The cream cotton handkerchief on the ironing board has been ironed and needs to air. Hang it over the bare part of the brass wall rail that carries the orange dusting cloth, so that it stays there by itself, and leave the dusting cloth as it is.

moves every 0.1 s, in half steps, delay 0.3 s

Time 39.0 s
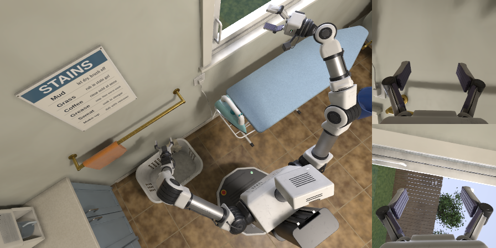C571 R568672420413508548484402487096e643709332 L440844340477549584403493477085e468749258

hold
hold
hold
L502498499
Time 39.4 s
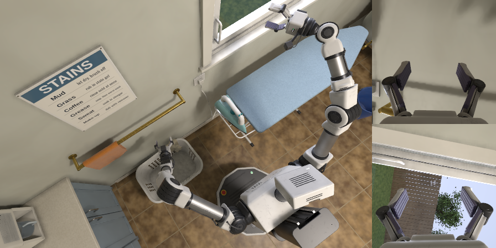C571 R569671420413507548484402485096e643709332 L440845340478550584403499475085e468749258

hold
L500498500
hold
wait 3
R504502498 L502502499
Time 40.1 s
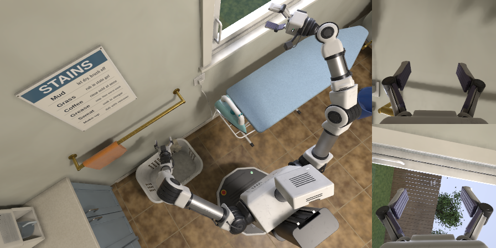C571 R569671420413507548484402485096e643709332 L439845340478550584403499476085e468749258

R504508498e496512506 L502508499e501512506
R504514498e494522507 L502516499e500520504
R503522497e492530508 L504522498e501528502
R501530497e494536505 L502528499e501534502
R503538497e495542504 L501536497e500542504
R503544497e495546504 L501542497e500548504
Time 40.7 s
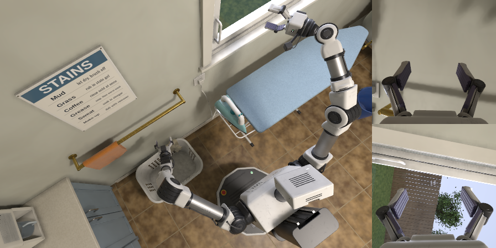C571 R569672420413507548484402485096e644711332 L439846340478550584403499476085e468751259

R504550498e499548503 L502548499e499552507
R502556499e502546499 L502554499e498556510
R504554498e500546500 L502554499e498556510
R503546497e497548503 L502546499e500550504
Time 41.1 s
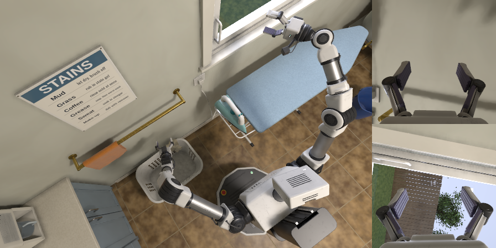C571 R569680420413507548484402485096e644718332 L439854340478550584403499476085e468758259

R503544497e495548504 L502542499e500548504
R503544497e495548504 L501544497e500548504
R502542499e494548507 L501542497e500548504
R502544499e494548507 L502542499e500548504
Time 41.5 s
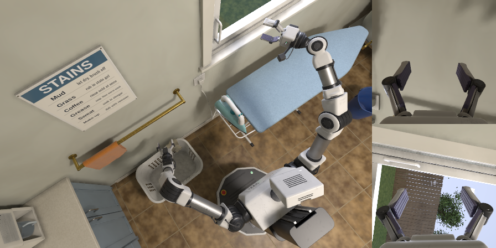C571 R569690420413507548484402485096e645726331 L439864340479550584403499476085e468768260

R501542497e494548507 L502540499e502546504
R503544497e497548503 L502544499e500548504
R503542497e495548504 L502542499e500548504
R504544498e496548506 L502542499e500548504
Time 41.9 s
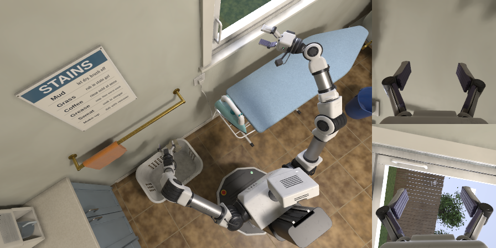C571 R569699420413507548484402485096e644735332 L439873340478550584403499476085e468777260

R502542499e494548507 L502540499e501546502
R502542499e494548507 L501540497e501546502
R503542497e495548504 L501542497e499548503
R503542497e495548504 L502542499e500548504
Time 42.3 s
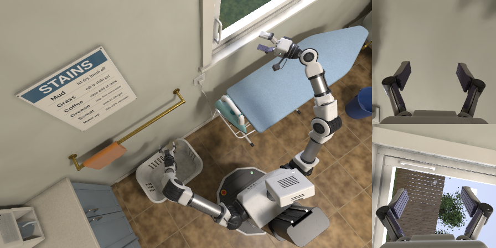C571 R569708420413507548484402485096e644744331 L440881340478550584403499476085e468785260

R503542497e495548504 L502542499e500548504
R502546499e497548503 L502546499e501550506
R502544499e496548506 L502542499e500548504
R502542499e496548506 L502540499e502546504
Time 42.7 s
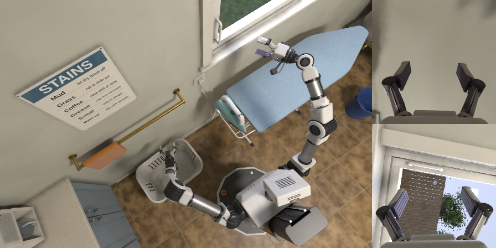C571 R569716420413507548484402485096e644752331 L440890340479550584403499476085e468794259

R503542497e495548504 L502540499e501546502
R503546497e497548503 L501546497e500552504
R501546497e497548503 L501546497e500552504
R502544499e496548506 L500542500e500548504
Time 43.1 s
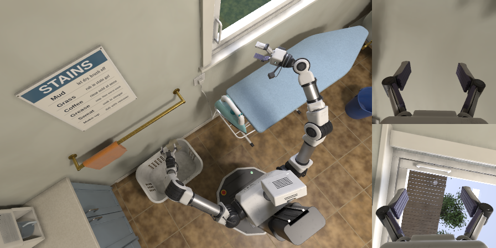C571 R569725420413507548484402485096e644761332 L440898340478550584403499476085e468802260

R504542498e494548507 L502542499e502548504
R504544498e495548504 L502544499e500550504
R502544499e495548504 L502542499e500548504
R501546497e497546503 L502544499e500548504
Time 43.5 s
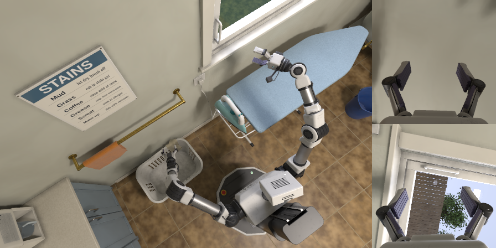C571 R569733420413507548484402485096e644770331 L440906340478550584403499476085e468811260

R501546497e497548503 L502544499e500548504
R503546497e497548503 L502546499e500550504
R502542499e496548506 L500542500e499548503
R502542499e496548506 L500542500e499548503
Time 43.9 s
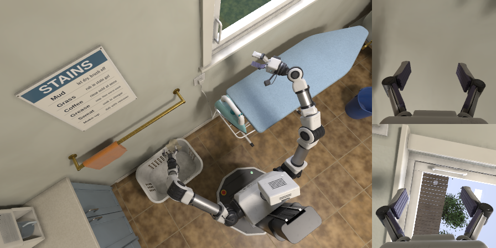C571 R569741420413507548484402485096e644778332 L440915340478550584403499476085e468820260

R502540499e494548507 L501540497e501546502
R503542497e495548504 L501542497e501546502
R503544497e497548503 L502542499e499548503
R501546497e497548503 L502544499e500550504
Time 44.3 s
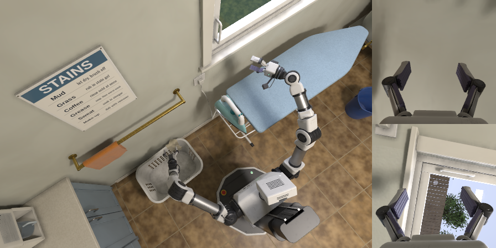C571 R569751420413507548484402485096e644787332 L440925340479550584403499476085e468829260

R502546499e495548504 L502544499e500550504
R502544499e495548504 L502544499e499548503
R504540498e494548507 L500540500e501546502
R504534498e491550510 L500534500e502542499
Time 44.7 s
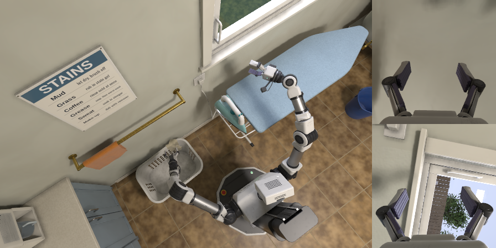C571 R569759420413507548484402485096e644796332 L440932340478550584403499476085e468838260

R502528499e490546511 L500526500e503536497
R501522497e491534509 L502518499e502526499
R501512497e495518504 L502512499e501518502
Re497508503
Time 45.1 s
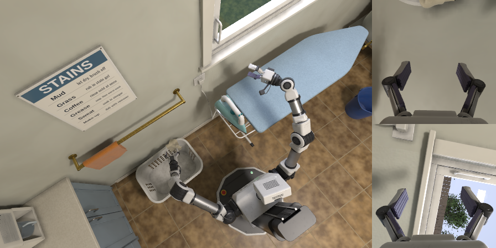C571 R569768420413507548484402485096e644805332 L440942340478550584403499476085e468846259

hold
R502500499
hold
hold
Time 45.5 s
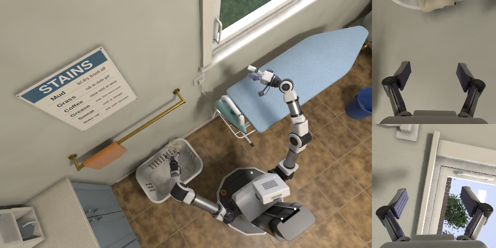C571 R569771420413507548484402485096e643809333 L440945340478550584403499476085e468849259

L508520494
L515544489503502501500
L523574483
L529592481504504500500
L533602476
L533602476504504500500
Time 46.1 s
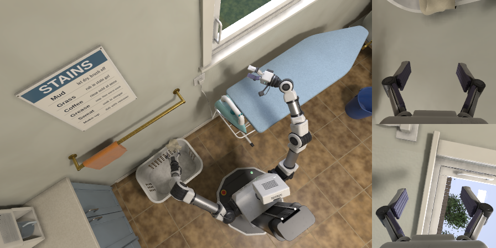C571 R569771420413507548484402485096e643809333 L441948340479550584403499476085e467852260

L529584481
L522566486502502499500
L514534492
L506514495
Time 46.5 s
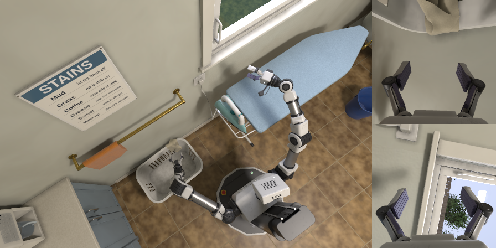C571 R569771420413507548484402485096e643809333 L446965336480548585403500478085e464866267

hold
hold
hold
hold
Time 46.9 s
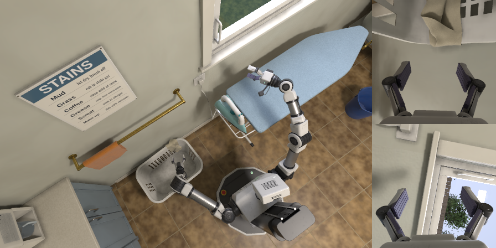C571 R569771420413507548484402485096e643809333 L450976334481547586402500479085e464873271

L500498500
L498498501
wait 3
L492520501501498502496
L483544506501494502490
